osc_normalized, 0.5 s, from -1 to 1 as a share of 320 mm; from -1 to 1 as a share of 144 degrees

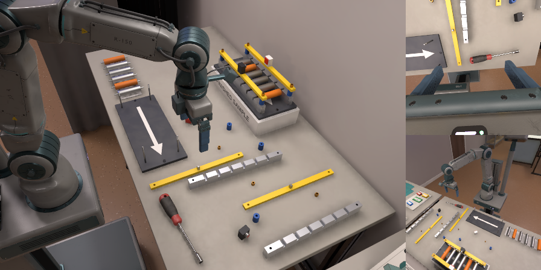R 445 -180 282, 0 0 -100, 0 -100 0, 110. Base. Camera 234 -697 843, 29 63 -72, 91 -41 1

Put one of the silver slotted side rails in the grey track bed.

[0.241, -0.233, -0.167, 0.002, -0.035, 0.004, 0.23, 0.000, 0.000, 0.000]
